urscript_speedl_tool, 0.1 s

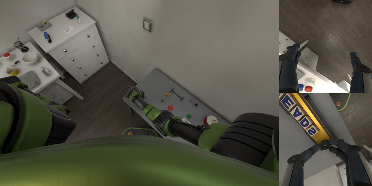R -3 962 337, -1 100 0, -96 -1 -28, 21, tips 0 -21 144, 12 18 146, -12 16 145. L -719 767 215, 0 100 0, -8 0 -100, 126, tips 0 75 145, 12 -74 147, -12 -74 147. Base. Camera 1029, 0 92 39, 100 0 0

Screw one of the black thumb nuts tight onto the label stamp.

speedl(in_tool([0.001, -0.002, -0.003, -0.02, -0.01, -0.14]), a=5) # right
rq_move(246) # right
set_thumb([0.000, 0.039, -0.014]) # right
set_index([0.000, -0.028, -0.014]) # right
set_middle([0.000, -0.028, -0.009]) # right
speedl(in_tool([0.002, 0.003, -0.002, 0.00, 0.00, 0.00]), a=5) # left
rq_move(0) # left
set_thumb([0.000, 0.000, 0.000]) # left
set_index([0.000, 0.000, 0.000]) # left
set_middle([0.000, 0.000, 0.000]) # left
set_base([0.000, 0.000, 0.00])
